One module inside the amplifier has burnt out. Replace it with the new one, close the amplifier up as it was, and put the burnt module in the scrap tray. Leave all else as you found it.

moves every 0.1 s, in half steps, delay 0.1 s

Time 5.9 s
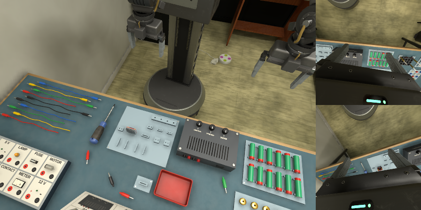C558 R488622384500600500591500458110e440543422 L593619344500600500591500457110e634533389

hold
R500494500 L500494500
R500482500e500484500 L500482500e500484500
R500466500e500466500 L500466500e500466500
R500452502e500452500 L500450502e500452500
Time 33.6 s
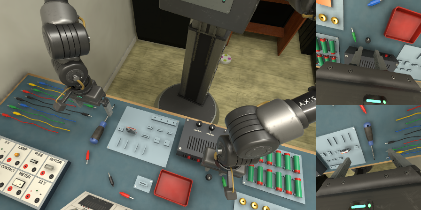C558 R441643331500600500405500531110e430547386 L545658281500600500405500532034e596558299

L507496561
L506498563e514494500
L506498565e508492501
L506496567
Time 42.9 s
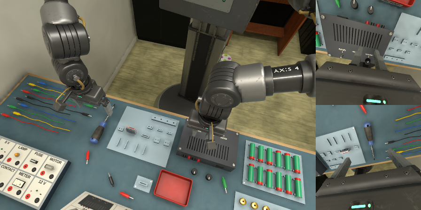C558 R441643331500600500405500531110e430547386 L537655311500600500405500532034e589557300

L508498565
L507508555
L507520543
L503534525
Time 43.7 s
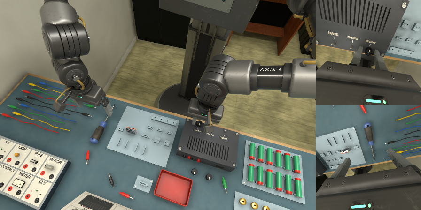C558 R441643331500600500405500531110e430547386 L539662325500600500405500532034e586563300

hold
hold
hold
L502500500500500500466
hold
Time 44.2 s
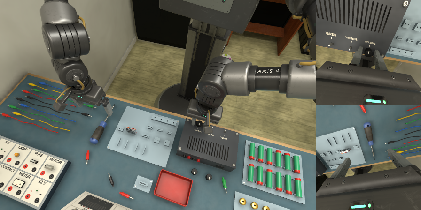C558 R441643331500600500405500531110e430547386 L538663325500600500405500532034e585564300

hold
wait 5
L500496500
L500494498
L500490498
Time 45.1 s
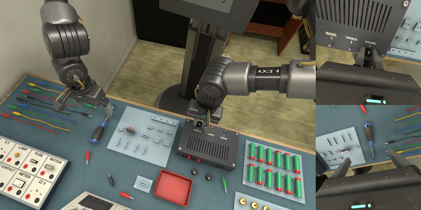C558 R441643331500600500405500531110e430547386 L539663325500600500405500532021e585564300

L500484500
L500482500
L500486500
L500492500
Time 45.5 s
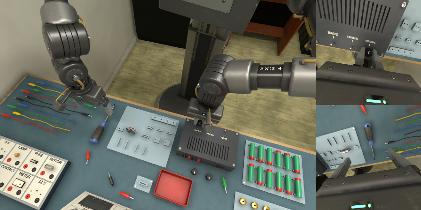C558 R441643331500600500405500531110e430547386 L539661325500600500405500532021e585562300

L500494500
hold
hold
hold
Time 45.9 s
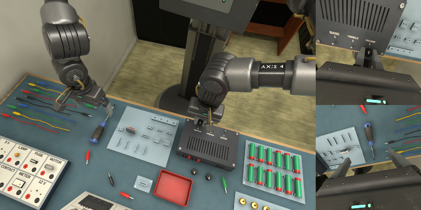C558 R441643331500600500405500531110e430547386 L539660325500600500405500532021e585561300

L500488500
L498476498
L490474483
L482482464
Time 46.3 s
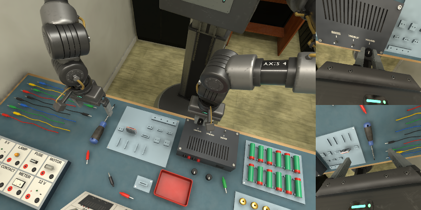C558 R441643331500600500405500531110e430547386 L538657325500600500405500532021e586560300

L476494447
L473500440
L471502440
L469502442
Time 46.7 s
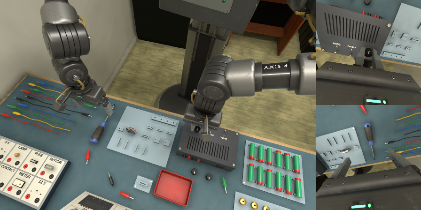C558 R441643331500600500405500531110e430547386 L533656315500600500405500532021e585558300

L469502442e475496505
L469502440
L471500436
L473502438
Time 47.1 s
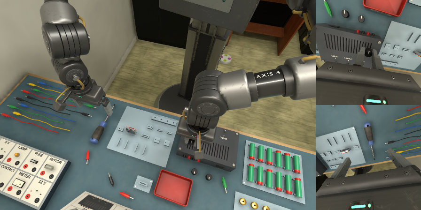C558 R441642331500600500405500531110e430547386 L528656304500600500405500532021e581558301

L473502438
L473506442
L476516451
L482530464
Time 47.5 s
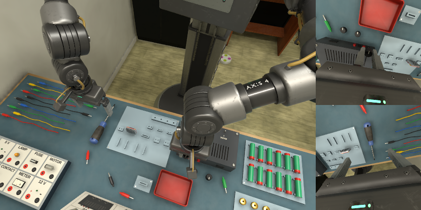C558 R442643331500600500405500531110e430547386 L522657291500600501405500532021e575559302

L492546481
L501558492
L502564498
L500562500
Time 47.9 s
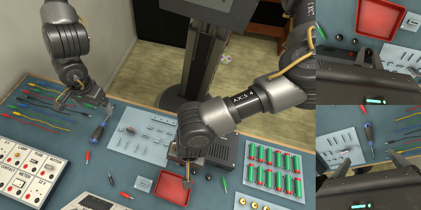C558 R441643331500600500405500531110e430547386 L520667288500600500405500532021e571565304

L498556502
L498548502
L500536502
L502524504
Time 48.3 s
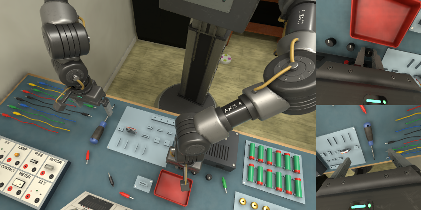C558 R441643331500600500405500531110e430547386 L520677288500600500405500532021e568574305

L502512502
hold
hold
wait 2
L500500500500500500515
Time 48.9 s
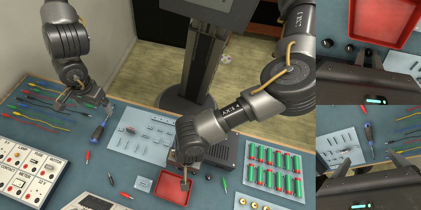C558 R441643331500600500405500531110e430547386 L520680288500600500405500532021e568576306

hold
hold
hold
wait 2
R500504500500500500496 L500484500
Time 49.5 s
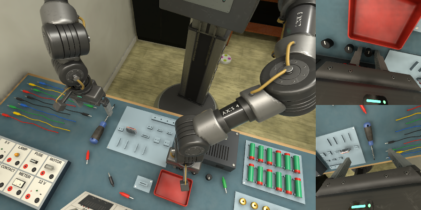C558 R441643331500600500405500531110e430547386 L520680288500600500405500532036e568576306

R498512500500500500490 L500466500
R496520500 L498444498
R496526500500500500491 L500430500e511446491
R496530500 L500420500e513440492
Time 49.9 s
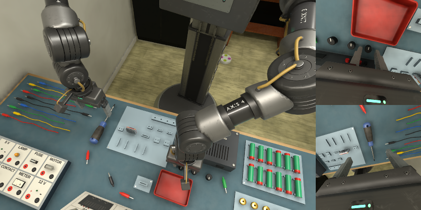C558 R441645331500600500405500531094e430548386 L520672288500600500405500532036e569572305

R496532500500500500493 L500420504500500500504e513438493
R496530500 L497424512e510444497
R494530499500500500493 L494430517e508450499
R496532502 L486436529
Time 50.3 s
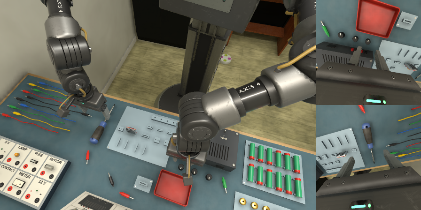C558 R440651331500600500405500531079e430552385 L519657289500600500405500532040e572560303

R498534504500500500493 L482440536500500498503
R498532502 L477440544
R496534502498500500493 L478442548502500500503
R496532498 L478440550
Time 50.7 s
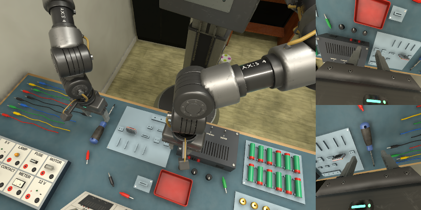C558 R439658331500600501405500531065e430557384 L516645296500600499405500532046e572552304

R496532498500500500493 L478442550
R498530498 L476440549e480446520
R498532502500500500494 L476442549500500498505e477440523
R496532502 L476442549e479446524
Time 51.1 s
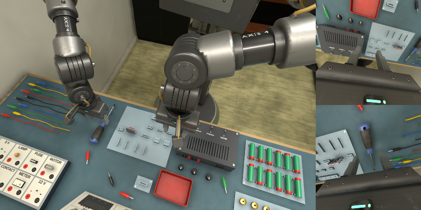C558 R439664331500600500405500531058e431562383 L512635305500600500405500532046e570544306

R496532502 L476444549500500500503e481456520
R498534500 L478444550e483446526
R500532500 L480442548500500500503e482442530
R500530500 L482442550e482450530
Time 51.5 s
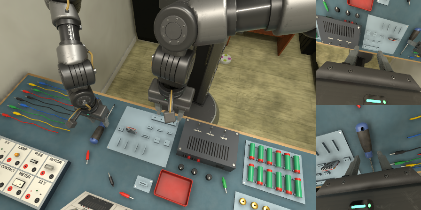C558 R438671331501600500405500531052e432567383 L507622316500600500405500532057e566533311

R498530502500500502503 L481446554e485460524
R500528502 L480452546
R500524500 L482456536502500500503
R500518500500500500495 L485466526
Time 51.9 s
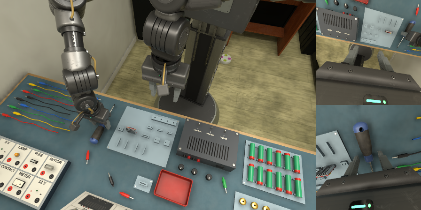C558 R438677331500600500405500531055e434571382 L504612325500600499405500532060e563525317

R498510498 L490476519e492476519
R498504498 L495488511
hold
hold
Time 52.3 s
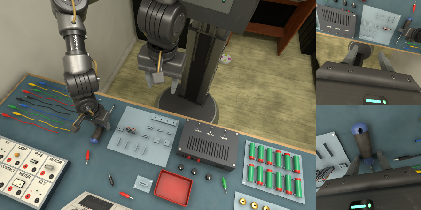C558 R438679331500600500405500531050e434574382 L502608329500600500405500532060e561520320

hold
hold
hold
hold
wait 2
